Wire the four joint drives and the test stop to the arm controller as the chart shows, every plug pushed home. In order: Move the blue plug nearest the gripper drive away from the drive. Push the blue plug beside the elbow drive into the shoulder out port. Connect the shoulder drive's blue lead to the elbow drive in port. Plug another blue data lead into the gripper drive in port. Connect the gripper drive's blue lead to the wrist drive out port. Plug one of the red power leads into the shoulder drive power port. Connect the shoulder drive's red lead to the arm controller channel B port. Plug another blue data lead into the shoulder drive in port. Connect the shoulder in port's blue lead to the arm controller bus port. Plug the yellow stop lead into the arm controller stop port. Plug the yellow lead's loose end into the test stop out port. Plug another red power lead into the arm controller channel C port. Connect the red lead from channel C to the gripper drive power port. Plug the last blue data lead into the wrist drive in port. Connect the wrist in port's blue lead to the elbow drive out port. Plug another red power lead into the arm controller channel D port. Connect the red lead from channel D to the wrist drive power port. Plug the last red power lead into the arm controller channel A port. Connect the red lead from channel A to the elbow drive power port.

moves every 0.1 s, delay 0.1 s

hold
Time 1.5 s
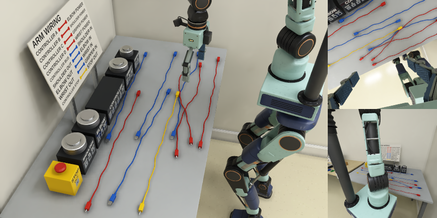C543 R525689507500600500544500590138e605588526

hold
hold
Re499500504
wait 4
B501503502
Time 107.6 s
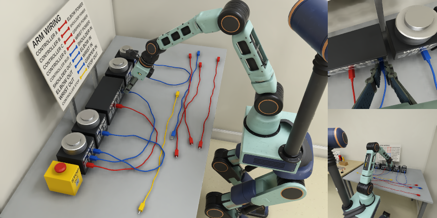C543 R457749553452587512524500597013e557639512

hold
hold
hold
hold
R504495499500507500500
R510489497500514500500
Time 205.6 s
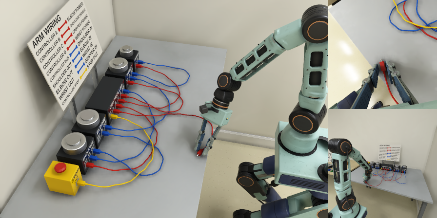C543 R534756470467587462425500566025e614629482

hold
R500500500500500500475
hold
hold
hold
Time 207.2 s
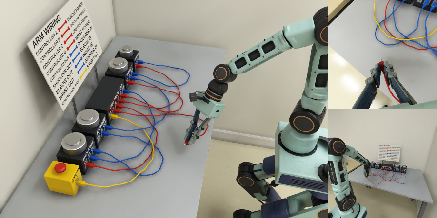C543 R517740471458587474447500585013e618628478

R446494502500516501500
R444498503500516502500
R444499503500516501500
R444500503500516501500
R444501503500516501500
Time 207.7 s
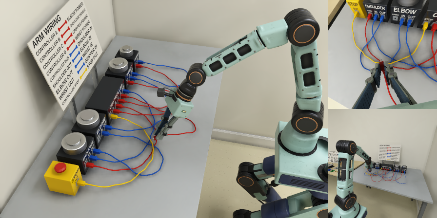C543 R490738473453587485471500596013e602632483

R444503503500516501500
R444505504500516501500
R446508504501515501500
R447511504501515502500
R452515504501516502500
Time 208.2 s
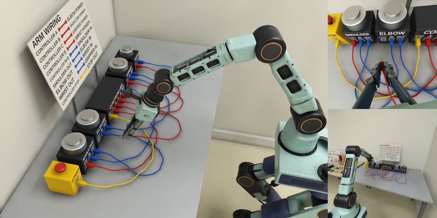C543 R460740476451587500499500600013e578643477

R461517504500516501500
R472516502500514501500
R482514502500511501500
R492507501501507501500
R498502501
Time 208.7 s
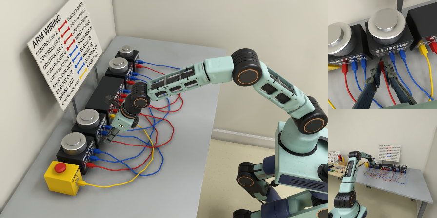C543 R443748477452587513524499597013e561659467

hold
hold
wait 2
R499500501
hold
hold
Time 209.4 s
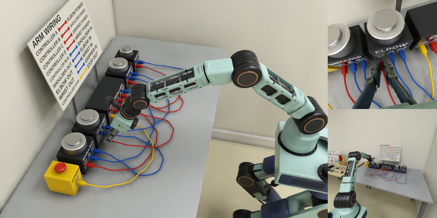C543 R443748478451586513524499597013e561659467

hold
R498502502
R495503503
R494502502499500500500
R494500501
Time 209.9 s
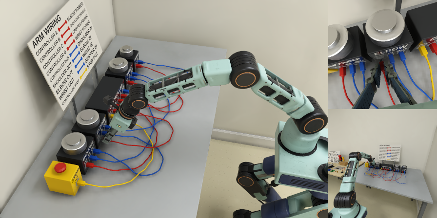C543 R442749478452587513525499597013e560660467

R493500502
R491501502
R491501502
R493501502
hold
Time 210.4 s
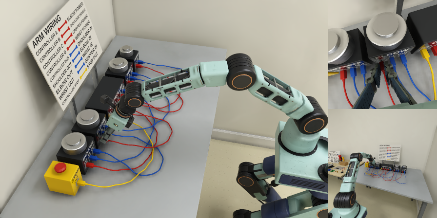C543 R440749479453587512525500597013e557663468

hold
R493502502
R490503502
R489503503
R491503502
hold
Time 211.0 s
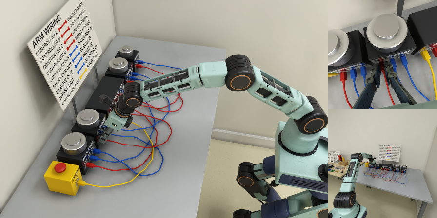C543 R439749479452587512525500597013e556665468

R492503502
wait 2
R497502501
R501501500
R502501500
hold
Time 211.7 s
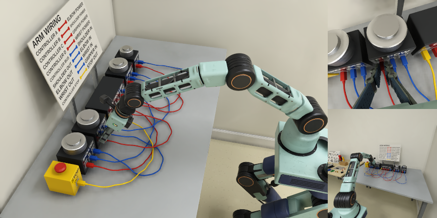C543 R439749479451586512524500597013e557663468

hold
R501500500500500499512
hold
hold
R501500500
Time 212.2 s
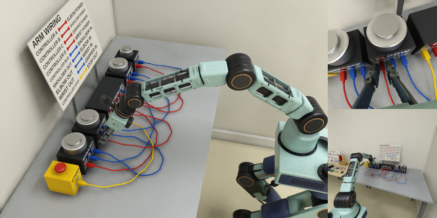C543 R439749479451587512524500597025e557663468

hold
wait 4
R499500499
hold
hold
hold
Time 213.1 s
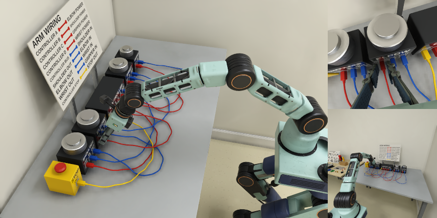C543 R439749479452587512524500597025e557663468

R506491499
R512481498
R518472496
R523470495500500500540
R527467493500500500540
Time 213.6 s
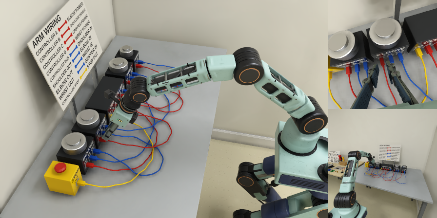C543 R445740478451586512524500597025e562657468

R530467493501500500540
R532469493501500499540
R532471493500500499540
R531474493500500499528
R529478493
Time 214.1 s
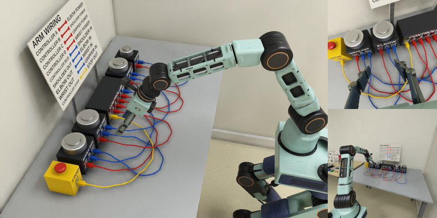C543 R463722473451586512524500597089e583640466

R523483495
R516488497
R508495499
hold
hold
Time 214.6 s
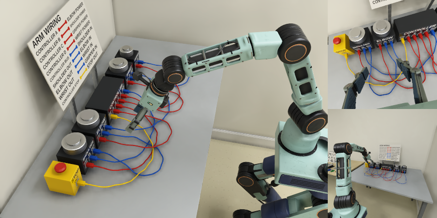C543 R471716471451586513524499597089e591636467

hold
hold
hold
hold
hold
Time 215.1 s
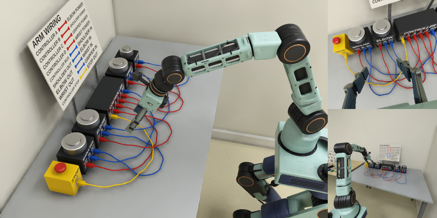C543 R471716471451587513524499597089e590636466

hold
hold
hold
hold
hold
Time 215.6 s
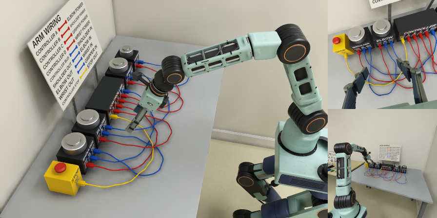C543 R470716471451587513524499597089e590636466

done
